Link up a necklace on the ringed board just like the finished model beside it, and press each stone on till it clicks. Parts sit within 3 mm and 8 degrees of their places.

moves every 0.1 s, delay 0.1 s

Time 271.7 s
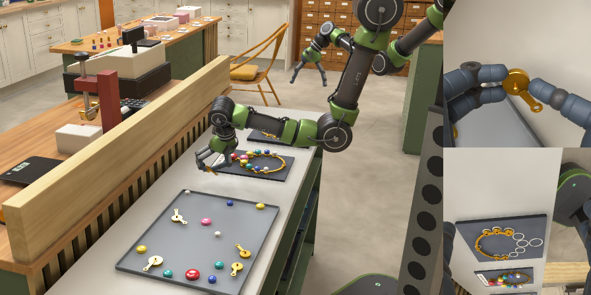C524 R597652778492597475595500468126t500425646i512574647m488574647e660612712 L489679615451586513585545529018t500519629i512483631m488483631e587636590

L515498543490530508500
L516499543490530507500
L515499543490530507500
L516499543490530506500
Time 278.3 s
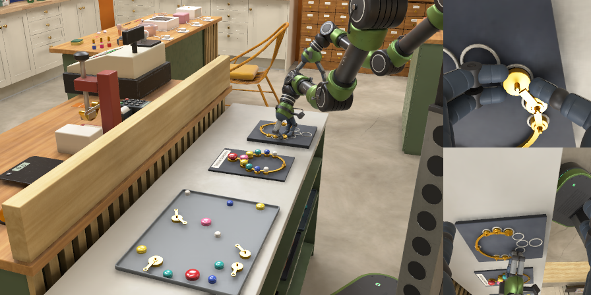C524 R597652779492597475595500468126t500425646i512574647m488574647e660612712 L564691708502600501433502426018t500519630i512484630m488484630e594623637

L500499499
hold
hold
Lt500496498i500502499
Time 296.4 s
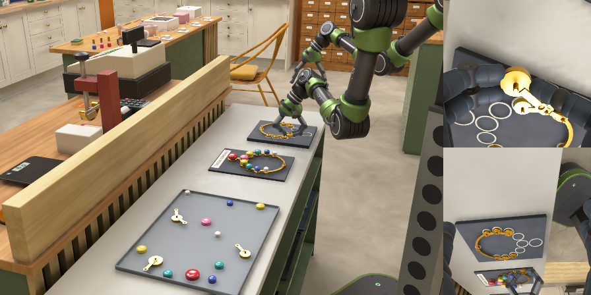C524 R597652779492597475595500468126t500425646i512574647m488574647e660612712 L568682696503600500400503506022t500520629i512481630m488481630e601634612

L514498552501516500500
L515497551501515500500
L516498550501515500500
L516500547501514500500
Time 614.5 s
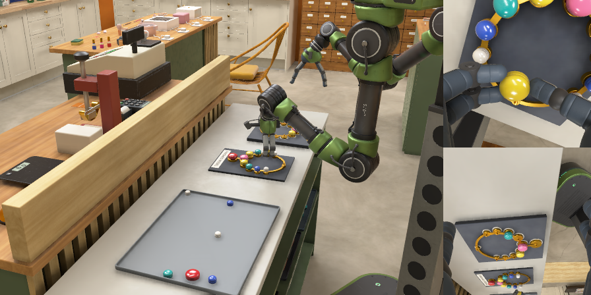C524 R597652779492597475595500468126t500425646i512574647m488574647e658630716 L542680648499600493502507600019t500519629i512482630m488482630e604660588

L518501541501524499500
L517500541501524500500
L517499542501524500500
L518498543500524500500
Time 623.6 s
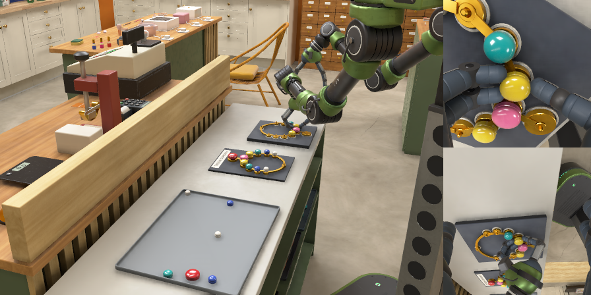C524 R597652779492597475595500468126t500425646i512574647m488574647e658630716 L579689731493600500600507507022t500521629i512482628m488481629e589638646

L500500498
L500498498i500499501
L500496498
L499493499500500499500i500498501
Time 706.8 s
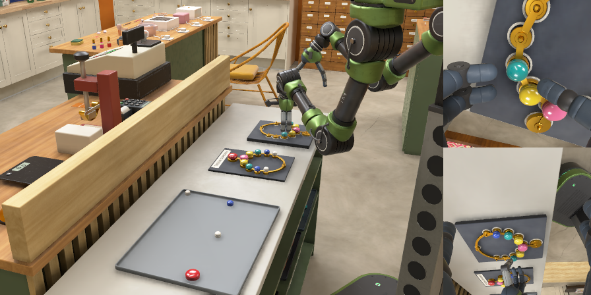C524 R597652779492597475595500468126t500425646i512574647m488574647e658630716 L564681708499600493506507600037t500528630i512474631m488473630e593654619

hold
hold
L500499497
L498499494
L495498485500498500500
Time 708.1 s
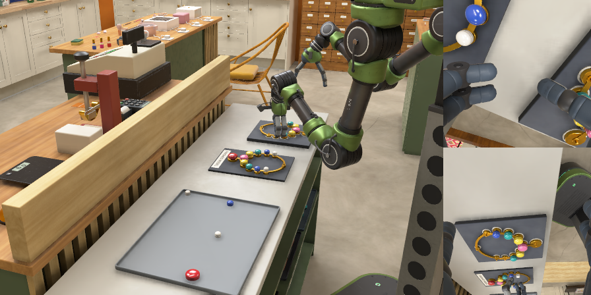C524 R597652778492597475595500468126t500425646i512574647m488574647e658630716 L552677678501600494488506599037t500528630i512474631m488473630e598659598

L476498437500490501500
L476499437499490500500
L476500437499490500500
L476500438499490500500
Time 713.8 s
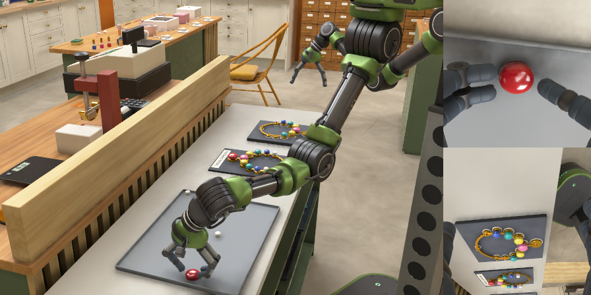C524 R597652778492597475595500468126t500425646i512574647m488574647e658630716 L483691493502600499405502532037t500528630i512474631m488473630e562638546

L502505501
L501503500
L501502500
L500501500
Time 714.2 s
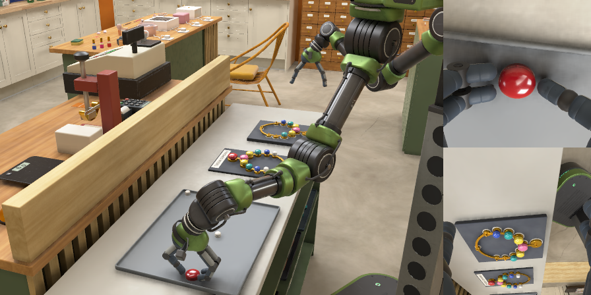C524 R597652778492597475595500468126t500425646i512574647m488574647e658630716 L483693493502600499405502532037t500528630i512474631m488473630e562639546

L501501500
L501501500t500501500
hold
L501501499
L501502499
L501499500
Lt500502501
hold
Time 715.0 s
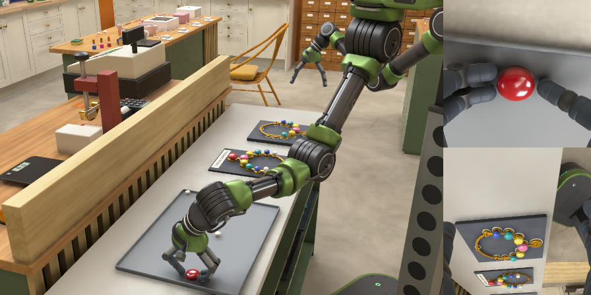C524 R597652778492597475595500468126t500425646i512574647m488574647e658630716 L483694493502600499405502532037t500527629i512474631m488473630e562638546

Lt500502501
hold
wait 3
L502500500t500496500i500505500m500505500
Lt500495500
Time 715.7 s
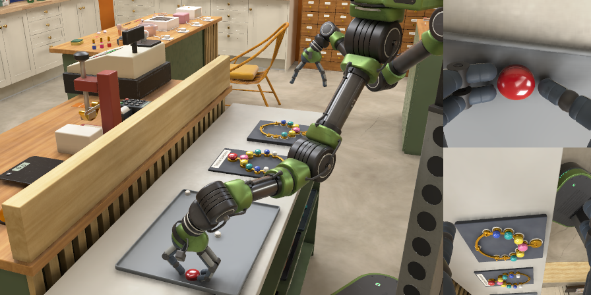C524 R597652778492597475595500468126t500425646i512574647m488574647e658630716 L483693493502600499405502532035t500527630i512475631m488475630e562639546

Li500505500
Lt500495500i500505500m500505500
L501500500t500501500i500505500m500500501
Lt500498499i500501499m500501499
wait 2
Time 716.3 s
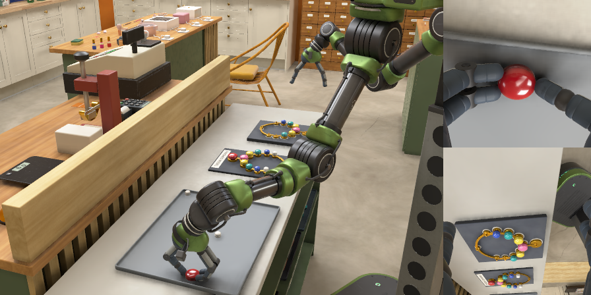C524 R597652778492597475595500468126t500425646i512574647m488574647e658630716 L483694493502600499405502532029t500524629i512478630m488477630e562639546

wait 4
Li500502500m500502500
L501502500t500497499
hold
L502503500i500502499
L502503500
L502504500
hold
hold
hold
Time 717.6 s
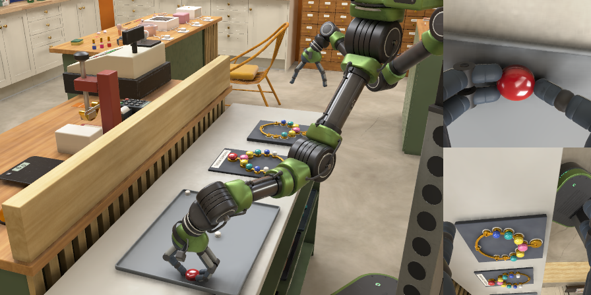C524 R597652778492597475595500468126t500425646i512574647m488574647e658630716 L483694493502600499405502532028t500524628i512478630m488478630e562639546

hold
L502501500
L502498500
L502496500
L504496500
L513497501
L525498503
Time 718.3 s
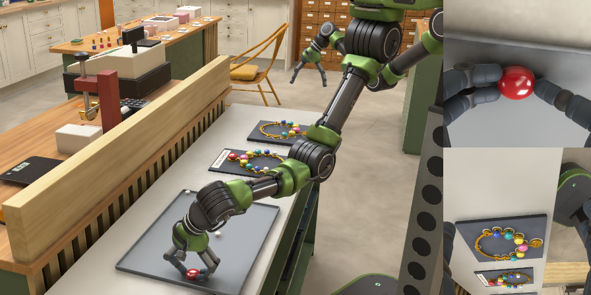C524 R597652778492597475595500468126t500425646i512574647m488574647e658630716 L485693493502600499405502532028t500524629i512478630m488477631e563639547

L536499506m500503499
L541499508
L544497508
L544494507
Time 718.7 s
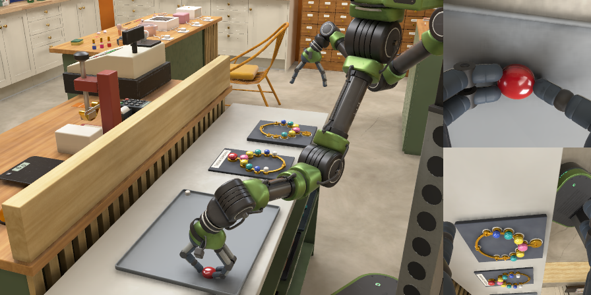C524 R597652778492597475595500468126t500425646i512574647m488574647e658630716 L499693496502600499405502532028t500523629i512479630m488478630e572647552

L545494506
L544495506
L542497506
L538497506
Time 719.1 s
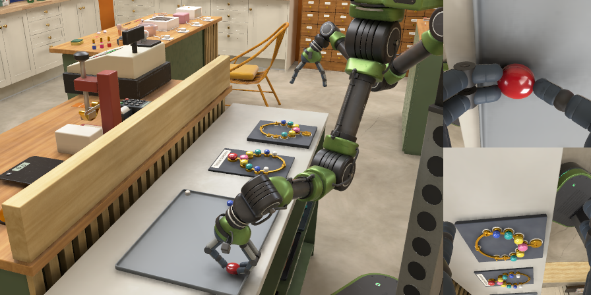C524 R597652778492597475595500468126t500425646i512574647m488574647e658630716 L512691498502600499405502532028t500523629i512479630m488478630e582652558

L528498505
L518499503t500497499
L509500501i500502500
hold
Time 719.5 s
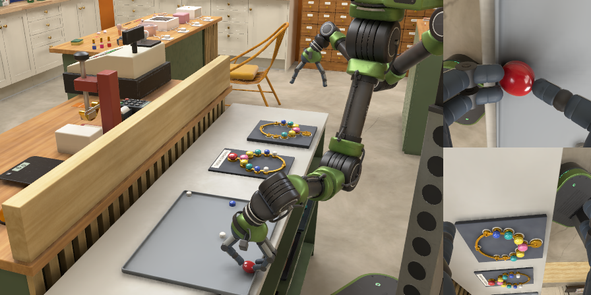C524 R597652778492597475595500468126t500425646i512574647m488574647e658630716 L519691499502600499405502532025t500522628i512480630m488480630e586654561

Lt500498500m500501500
hold
Lt500497499
hold
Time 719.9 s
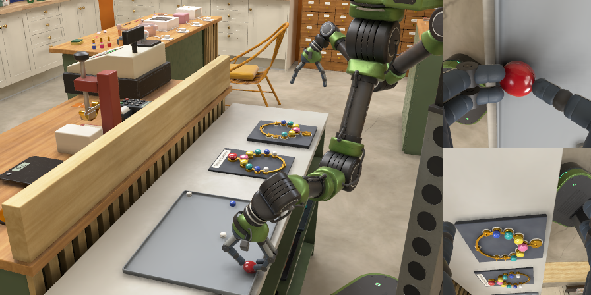C524 R597652778492597475595500468126t500425646i512574647m488574647e658630716 L519691499502600499405502532024t500522629i512481630m488481630e586654561

L500499500m500501500
L499499501
L497500502
L496500504t500498500i500501500
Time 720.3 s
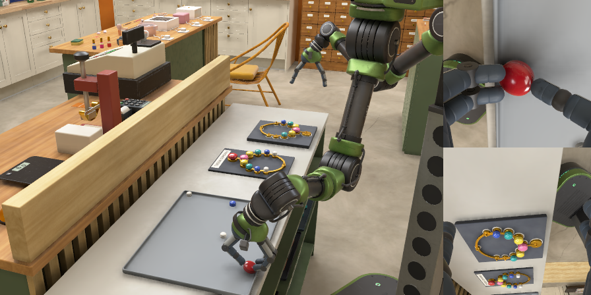C524 R597652778492597475595500468126t500425646i512574647m488574647e658630716 L518691500502600499405502532021t500520628i512481630m488482630e585654561

L495499504i500502500
L496499505t500499500m500501500
L501499500t500499502i500502501m500502501
Lt500497502i500504501m500504501
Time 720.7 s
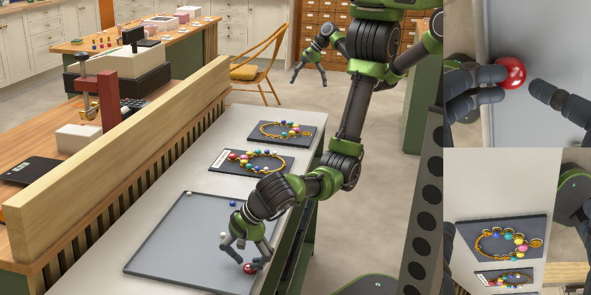C524 R597652778492597475595500468126t500425646i512574647m488574647e658630716 L517691501502600499405502532019t500519628i512483630m488482630e585654561

Lt500497501i500504501m500504501
Lt500495500i500505500m500505500
Lt500495500i500505500m500505500
Lt500495500i500505500m500505500
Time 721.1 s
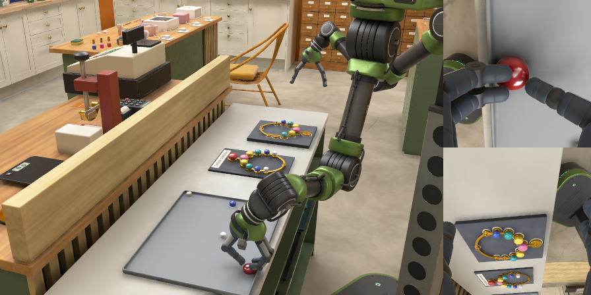C524 R597652778492597475595500468126t500425646i512574647m488574647e658630716 L518691500502600499405502532009t500514629i512488630m488487631e585654561

Lt500495500i500505500m500505500
Lt500495500i500505500m500505500
Lt500499500i500499500m500499500
Lt500509500i500488500m500491500
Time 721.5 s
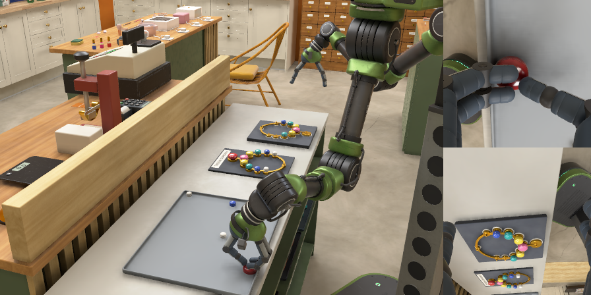C524 R597652778492597475595500468126t500425646i512574647m488574647e658630716 L517691500502600499405502532000t500509630i512493630m488492631e585654561

L502498499t500507500i500494501m500496500
L502497499t500509500i500491501m500492500
L503496499t500512500i500486500m500487500
L504497498t500515500i500483500m500483500
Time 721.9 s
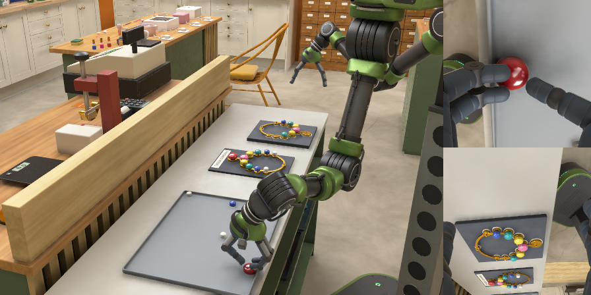C524 R597652778492597475595500468126t500425646i512574647m488574647e658630716 L518690500502600499405502532020t500520630i512482631m488483631e585654561

L505498497i500487500
L505500497i500493500
L504501497
L503502498
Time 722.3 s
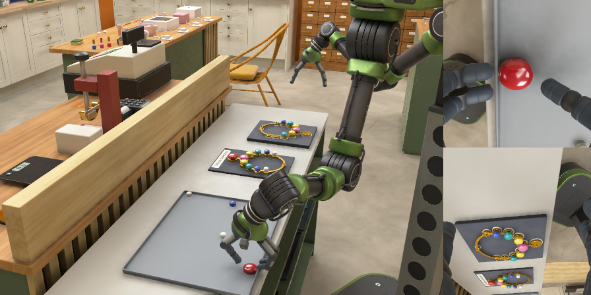C524 R597652778492597475595500468126t500425646i512574647m488574647e658630716 L519690499502600499405502532045t500532630i512470631m488470631e586654561

L502503499
L501504500
L501505500
L501504500
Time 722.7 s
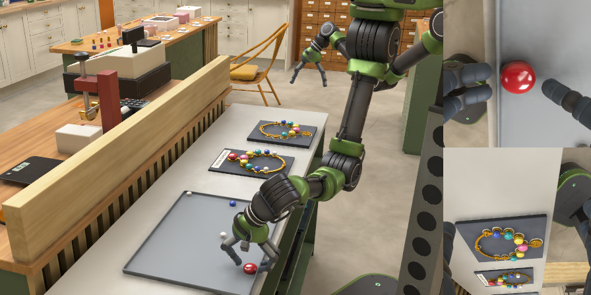C524 R597652778492597475595500468126t500425646i512574647m488574647e658630716 L519692499502600499405502532045t500532630i512469631m488469631e586654561

hold
L501501500
hold
hold
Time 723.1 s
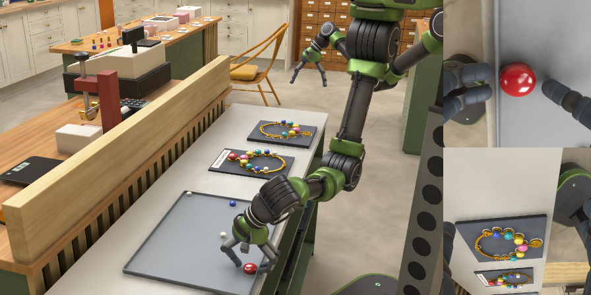C524 R597652778492597475595500468126t500425646i512574647m488574647e658630716 L519693499502600499405502532045t500532630i512469631m488469631e586654561

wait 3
L500500500
L498500501
L496500502
L495499502
L494499502
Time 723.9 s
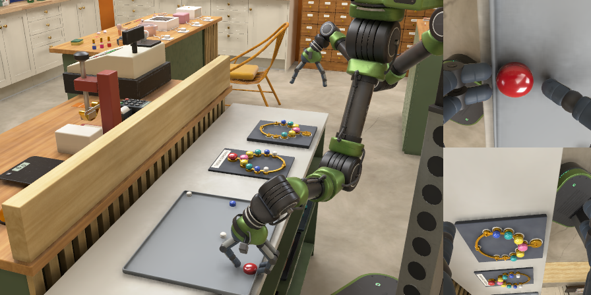C524 R597652778492597475595500468126t500425646i512574647m488574647e658630716 L518693500502600499405502532046t500532630i512468631m488469631e585654561

L494500503
L494500503
L494500503
L494500502
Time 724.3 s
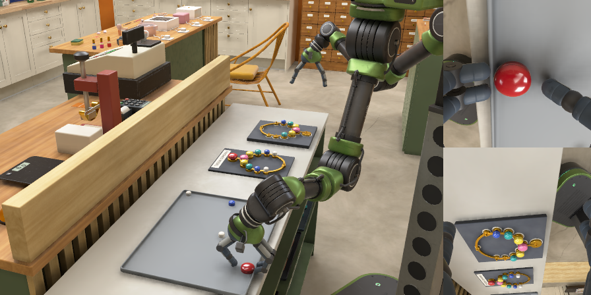C524 R597652778492597475595500468126t500425646i512574647m488574647e658630716 L516693500502600499405502532046t500532630i512468631m488468631e584654561

L495500501i500502500
L496499501m500502500
hold
hold
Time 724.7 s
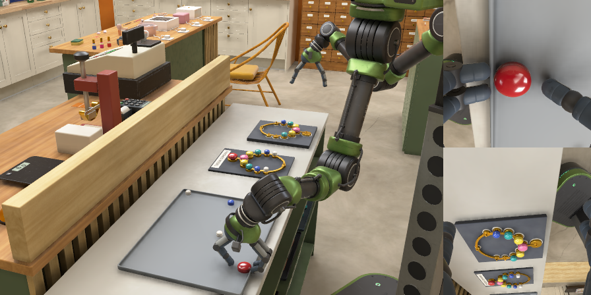C524 R597652778492597475595500468126t500425646i512574647m488574647e658630716 L514693501502600499405502532046t500532630i512468631m488468631e584654560

L500500500i500502499m500502499
hold
hold
hold
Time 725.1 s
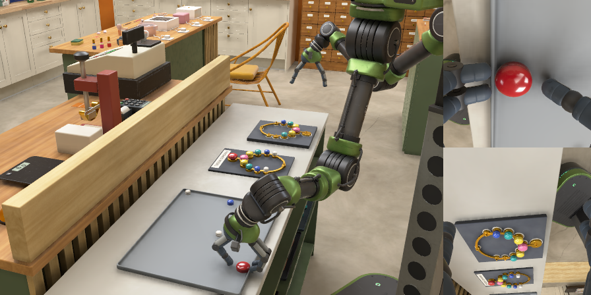C524 R597652778492597475595500468126t500425646i512574647m488574647e658630716 L514693501502600499405502532045t500532630i512469630m488469630e584654561

hold
L501498499
L501497499
L501496499i500501500
L500496500t500499499m500501500
L499496500t500496499i500502500m500502500
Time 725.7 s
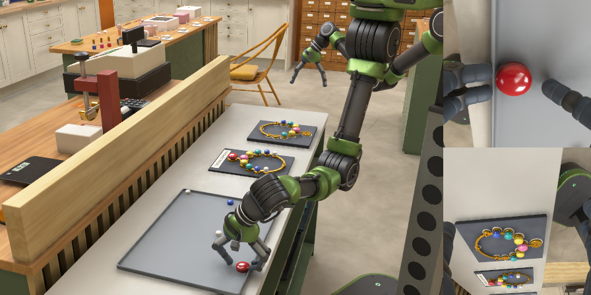C524 R597652778492597475595500468126t500425646i512574647m488574647e658630716 L514692501502600499405502532044t500532630i512470630m488470630e583653560

L497497500
L496499501
L495500502t500500501m500500501
L495500502t500499500m500501500
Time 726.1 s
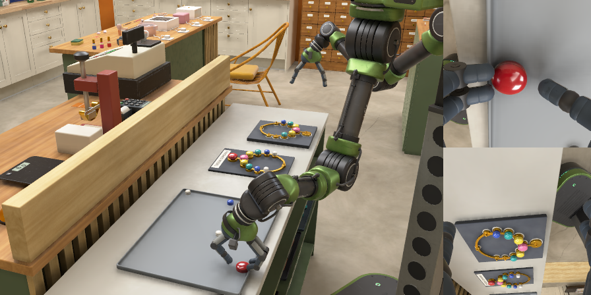C524 R597652778492597475595500468126t500425646i512574647m488574647e658630716 L512692501502600499405502532039t500528629i512472630m488471630e583653560

L495500501t500497499i500502500m500502500
L495500501t500500501i500501500m500502500
L495501502501500501500t500501500
L495501502t500502501
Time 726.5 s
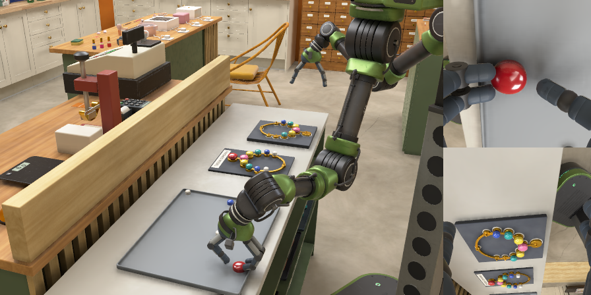C524 R597652778492597475595500468126t500425646i512574647m488574647e658630716 L510692502502600500405502532038t500528629i512473630m488473630e582653560

L495502502500500502500
L495501501500500502500
L495501502
L496501502
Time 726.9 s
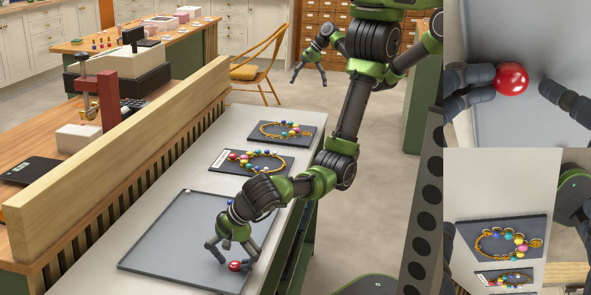C524 R597652778492597475595500468126t500425646i512574647m488574647e658630716 L507693503500600500405500532038t500529630i512473630m488473630e581653560

L497501502501500501500i500500501
L498501501
hold
hold
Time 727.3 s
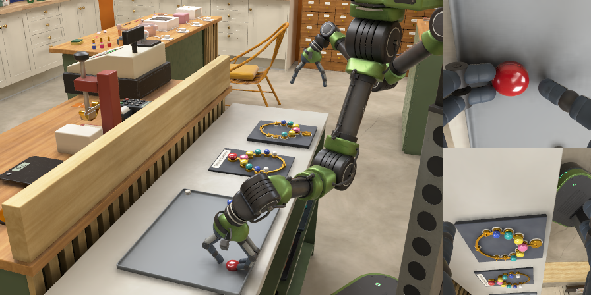C524 R597652778492597475595500468126t500425646i512574647m488574647e658630716 L507693503500600501405500532038t500529630i512473630m488473630e581652560

L500501500
L501500500i500500502
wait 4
Li500499501
hold
hold
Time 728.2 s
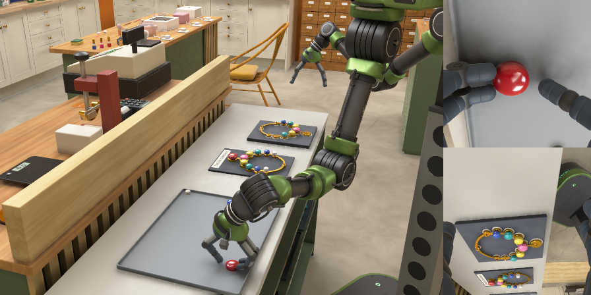C524 R597652778492597475595500468126t500425646i512574647m488574647e658630716 L507693503500600501405500532038t500529630i512473631m488473630e581652560

L502500499
hold
L504499498i500500499
L504500499
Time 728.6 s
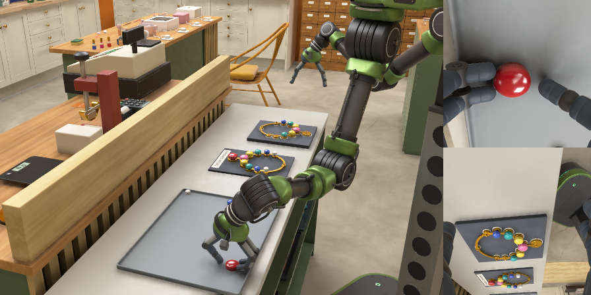C524 R597652778492597475595500468126t500425646i512574647m488574647e658630716 L507693503500600501405499532039t500529630i512472631m488473630e581653559

L503501499
L502502500
L501502499
hold
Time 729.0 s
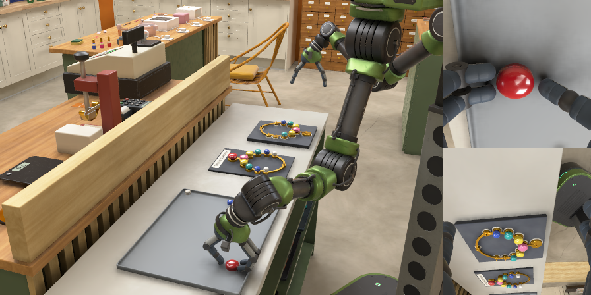C524 R597652778492597475595500468126t500425646i512574647m488574647e658630716 L507694503500600501405499532038t500529630i512473630m488473630e581653560

L501501499
hold
L501502500m500499500
hold
L501503500
L501500500
hold
Li500501501m500500501
hold
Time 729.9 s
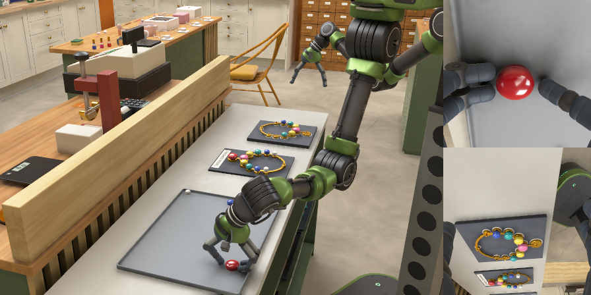C524 R597652778492597475595500468126t500425646i512574647m488574647e658630716 L507694503500600501405500532039t500529630i512473631m488473631e581653560

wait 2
Lt500499500i500501500m500501500
Lt500497499i500502499m500502499
L500502500
Li500502499m500502499
Li500502500m500502500
L500502500500500501500i500502500m500502500
hold
Lt500499500
Li500502500
hold
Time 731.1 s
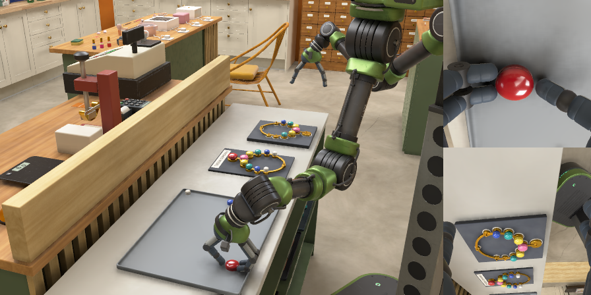C524 R597652778492597475595500468126t500425646i512574647m488574647e658630716 L507694503500600500405500531033t500525629i512474630m488475630e581653560

Lm500502500
Li500502500
Lt500499500
Li500502500
hold
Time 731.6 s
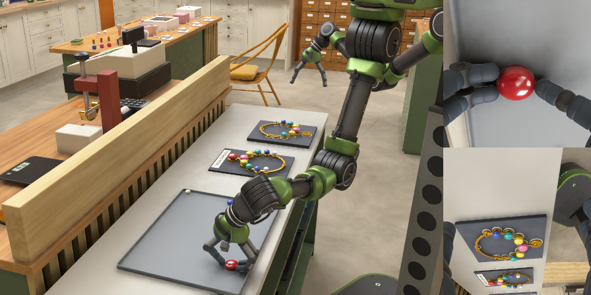C524 R597652778492597475595500468126t500425646i512574647m488574647e658630716 L507694503500600500405500532031t500524629i512477630m488476630e581653560

Lt500499500m500501500
Li500501500
L502502500m500502500
hold
Lt500499500
L501503500
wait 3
Lt500498500i500501500m500502500
L502504500
L502505500i500502500
L502506500
hold
hold
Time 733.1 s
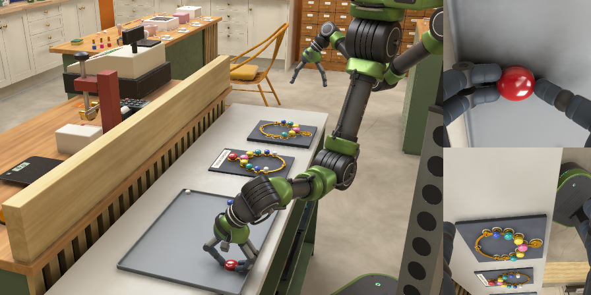C524 R597652779492597475595500468126t500425646i512574647m488574647e658630716 L507694503499600500405499532029t500523628i512478630m488477630e581653560

hold
hold
L502506500
hold
hold
L502504500
L502503500
L502501500
L502500500
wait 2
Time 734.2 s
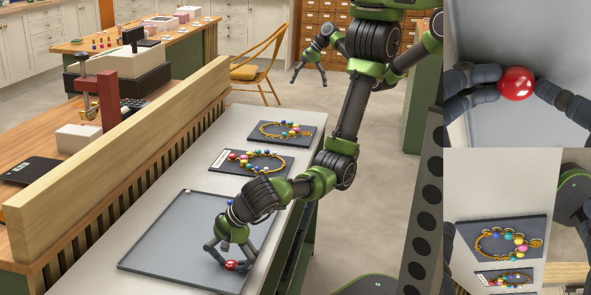C524 R597652778492597475595500468126t500425646i512574647m488574647e658630716 L507694503499600500405499532029t500524629i512478630m488477630e581653560

hold
L502499500
L501498500
L501497500t500497499m500502499
L501496500
L501496500
Lt500497499
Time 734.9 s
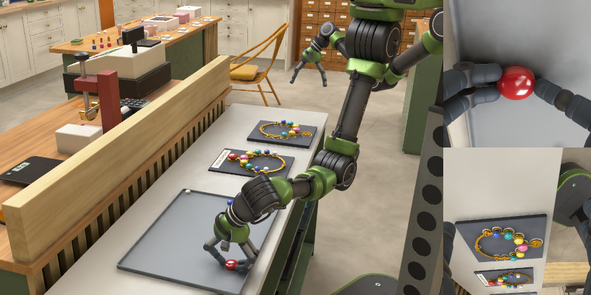C524 R597652778492597475595500468126t500425646i512574647m488574647e658630716 L507693503499600500405499532029t500524629i512478630m488477630e581653560

L501498500
Li500502500m500502500
Lt500498500
Lm500502500
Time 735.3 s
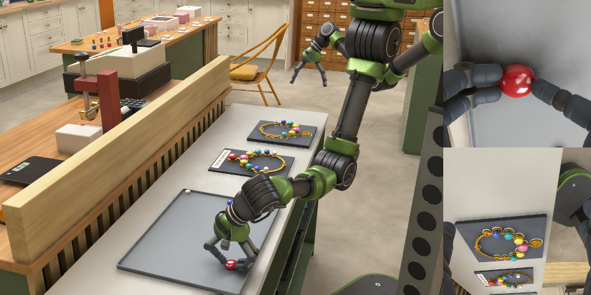C524 R597652778492597475595500468126t500425646i512574647m488574647e658630716 L507693503499600500405499532025t500521628i512479630m488479630e581653560

hold
Li500502499
Lt500500499i500501500m500501500
Lt500501500i500499500m500499500
Lt500503500i500497500m500497500
Lt500504500i500496500m500496500
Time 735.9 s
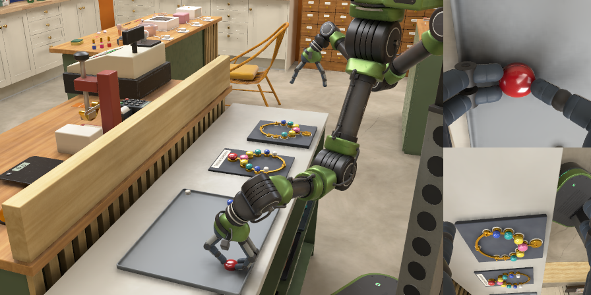C524 R597652778492597475595500468126t500425646i512574647m488574647e658630716 L507693503499600500405499532025t500521628i512479631m488479630e581653560

Lt500504500i500496500m500496500
Lt500503500i500496500m500497500
Lt500502501
Lt500502501
